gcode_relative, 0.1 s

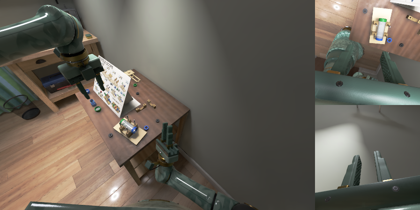R 377 -22 1037, 60 0 80, -71 -46 54, 26. L 452 261 1145, 0 0 -100, 77 -64 0, 52. Base. Head 3 48. Camera 123 5 1445, 67 3 -74, 5 -100 0

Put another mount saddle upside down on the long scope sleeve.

M100 (base) 14.1 -7.8 -1.0
